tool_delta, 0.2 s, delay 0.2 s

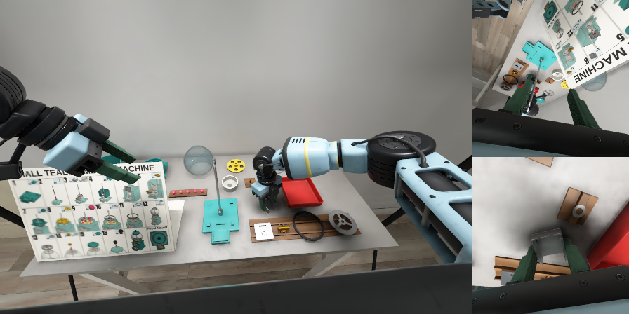R 130 560 340, 15 97 -21, 82 -1 57, 43. L -237 253 244, 41 88 23, -49 0 87, 60. Base. Camera 577, 0 67 74, 100 0 0

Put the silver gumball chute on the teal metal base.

R496500486500500500487
